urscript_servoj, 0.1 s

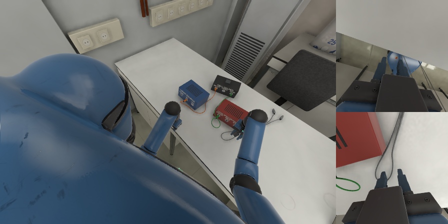R joints -17 29 73 0 -102 21, 584 -65 53, 0 0 -100, -8 -100 0, 31. L joints 8 -11 127 0 -112 -8, 362 258 67, 7 2 -100, 0 -100 -2, 31. Torso joints 782. Base. Head 42 58. Camera 81 46 794, 40 36 -84, 67 -74 0
servoj([-0.2894, 0.5059, 1.2739, 0.0008, -1.7801, 0.3726]) # right
rq_move(172) # right
servoj([0.1448, -0.1902, 2.2174, -0.0058, -1.9555, -0.1470]) # left
rq_move(172) # left
set_torso([0.782])
set_base([0.000, 0.000, 0.0000])
set_head([0.7322, 1.0066])

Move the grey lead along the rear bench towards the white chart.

servoj([-0.2907, 0.4979, 1.2759, 0.0008, -1.7739, 0.4175]) # right
set_base([0.000, 0.000, 0.0001])
